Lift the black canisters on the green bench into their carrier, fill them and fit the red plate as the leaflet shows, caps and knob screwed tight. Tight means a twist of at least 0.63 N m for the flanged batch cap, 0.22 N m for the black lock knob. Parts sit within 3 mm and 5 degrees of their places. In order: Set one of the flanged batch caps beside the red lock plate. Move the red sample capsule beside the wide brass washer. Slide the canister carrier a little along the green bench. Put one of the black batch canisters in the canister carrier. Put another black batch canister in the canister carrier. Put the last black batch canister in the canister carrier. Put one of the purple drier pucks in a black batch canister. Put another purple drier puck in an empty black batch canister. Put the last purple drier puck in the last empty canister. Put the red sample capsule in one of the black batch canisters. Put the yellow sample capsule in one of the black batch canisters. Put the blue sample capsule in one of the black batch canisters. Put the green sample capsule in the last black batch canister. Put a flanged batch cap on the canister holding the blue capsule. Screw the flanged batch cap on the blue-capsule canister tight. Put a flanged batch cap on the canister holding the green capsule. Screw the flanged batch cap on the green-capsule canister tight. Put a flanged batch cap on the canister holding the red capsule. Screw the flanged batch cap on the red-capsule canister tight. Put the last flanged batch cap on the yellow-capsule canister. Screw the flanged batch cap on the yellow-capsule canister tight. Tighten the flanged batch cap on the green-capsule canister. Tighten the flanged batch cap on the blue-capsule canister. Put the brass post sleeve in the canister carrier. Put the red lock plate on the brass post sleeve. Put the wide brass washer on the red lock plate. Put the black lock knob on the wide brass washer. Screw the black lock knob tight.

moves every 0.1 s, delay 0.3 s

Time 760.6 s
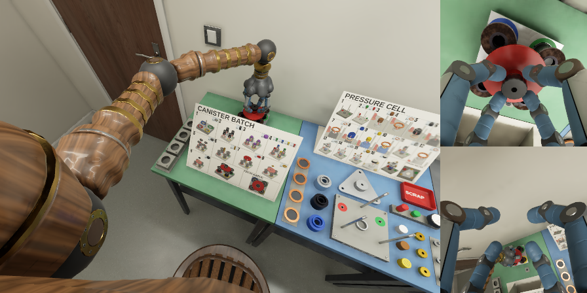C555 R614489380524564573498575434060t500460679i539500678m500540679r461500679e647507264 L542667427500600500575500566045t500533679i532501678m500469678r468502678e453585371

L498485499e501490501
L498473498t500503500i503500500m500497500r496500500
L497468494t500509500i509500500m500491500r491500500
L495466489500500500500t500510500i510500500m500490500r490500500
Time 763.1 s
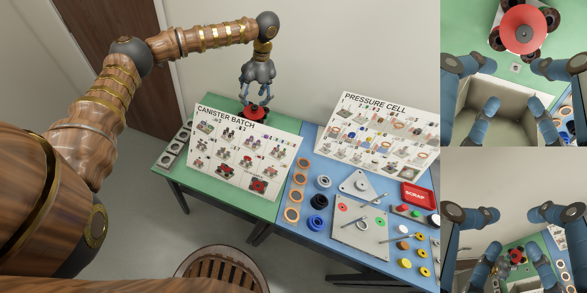C555 R614489380524564573498575434060t500460679i539500678m500540679r461500679e647507264 L536640413500600500575500566070t500545679i545500678m500455679r455500678e438572373

hold
hold
hold
hold
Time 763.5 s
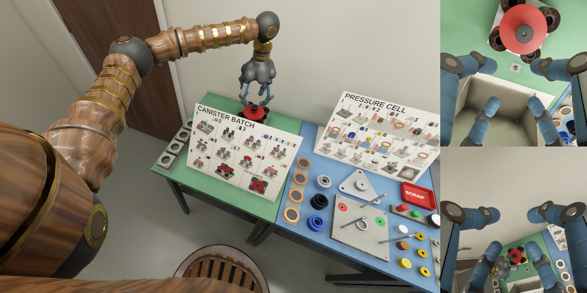C555 R614489380524564573498575434060t500460679i539500678m500540679r461500679e647507264 L536640413500600500575500566070t500545679i545500678m500455679r455500678e438572373

done
